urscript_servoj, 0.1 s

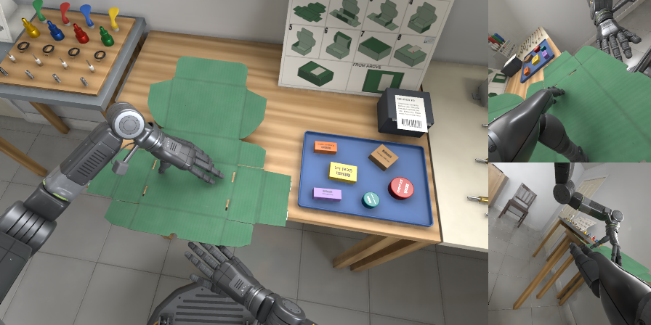R joints -16 50 -45 126 -10 -9 27, 226 -63 727, 31 42 -86, 51 69 52, 28, tips 56 104 74, 26 143 97, 5 150 106, -18 144 99, -40 121 88. L joints 51 18 -47 82 74 -86 -53, 463 36 809, -2 5 -100, 14 99 5, 96, tips 15 14 122, 22 -128 112, 5 -151 105, -14 -122 115, -32 -111 98. Torso joints 270. Base. Camera 134 -151 1528, 46 3 -89, 4 -100 -1
servoj([-0.2769, 0.8683, -0.7878, 2.1951, -0.1668, -0.1502, 0.4782]) # right
rq_move(180) # right
set_thumb([0.056, 0.104, 0.074]) # right
set_index([0.026, 0.143, 0.097]) # right
set_middle([0.005, 0.150, 0.106]) # right
set_ring([-0.018, 0.144, 0.099]) # right
set_little([-0.040, 0.121, 0.088]) # right
servoj([0.8831, 0.3217, -0.8116, 1.4351, 1.2880, -1.5091, -0.9289]) # left
rq_move(0) # left
set_thumb([0.015, 0.014, 0.122]) # left
set_index([0.022, -0.128, 0.112]) # left
set_middle([0.005, -0.151, 0.105]) # left
set_ring([-0.014, -0.122, 0.115]) # left
set_little([-0.032, -0.111, 0.098]) # left
set_torso([0.270])
set_base([0.000, 0.000, 0.0000])

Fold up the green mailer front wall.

servoj([-0.2876, 0.8746, -0.7769, 2.2495, -0.1948, -0.2015, 0.5121]) # right
set_middle([0.005, 0.153, 0.102]) # right
set_ring([-0.018, 0.145, 0.097]) # right
set_little([-0.040, 0.123, 0.085]) # right
servoj([0.8809, 0.3201, -0.8172, 1.4250, 1.2838, -1.5106, -0.9301]) # left
set_thumb([0.015, 0.012, 0.123]) # left
set_middle([0.004, -0.151, 0.105]) # left
set_ring([-0.015, -0.119, 0.117]) # left
set_little([-0.032, -0.112, 0.098]) # left
